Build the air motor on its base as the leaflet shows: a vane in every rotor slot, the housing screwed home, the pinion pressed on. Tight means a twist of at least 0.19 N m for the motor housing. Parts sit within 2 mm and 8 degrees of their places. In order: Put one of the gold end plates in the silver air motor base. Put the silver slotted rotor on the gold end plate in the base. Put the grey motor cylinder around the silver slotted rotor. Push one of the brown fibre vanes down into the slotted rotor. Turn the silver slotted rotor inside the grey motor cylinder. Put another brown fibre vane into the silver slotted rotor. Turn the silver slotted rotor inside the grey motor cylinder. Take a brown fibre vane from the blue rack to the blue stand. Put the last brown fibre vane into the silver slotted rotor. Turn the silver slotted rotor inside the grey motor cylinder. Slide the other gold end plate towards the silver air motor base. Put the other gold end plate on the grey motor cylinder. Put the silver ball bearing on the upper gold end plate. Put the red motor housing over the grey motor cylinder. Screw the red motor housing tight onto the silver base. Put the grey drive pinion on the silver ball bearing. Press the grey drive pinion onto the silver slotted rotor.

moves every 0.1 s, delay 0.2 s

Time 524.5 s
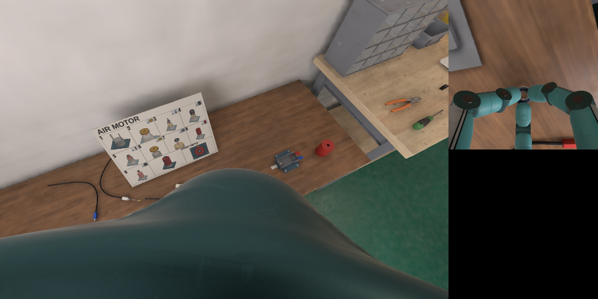C564 R490700279500600500447500415012t500488650i513508650m487507650e533637224

R496487499500497500500
R494483499500496500500
R488479498500493500500
R482477495500489500500
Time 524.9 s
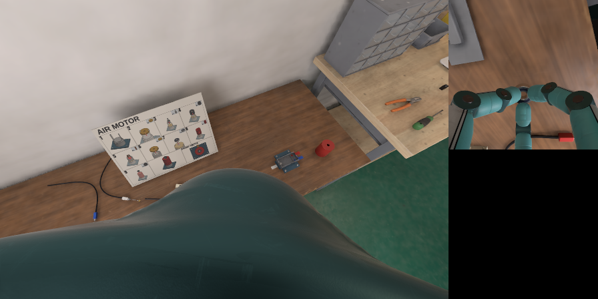C564 R489696279500600500449500414012t500488650i513508650m487507650e533636224

R474478494500485500500
R468480494500483500500
R463482494499481500500
R461484493499481500500
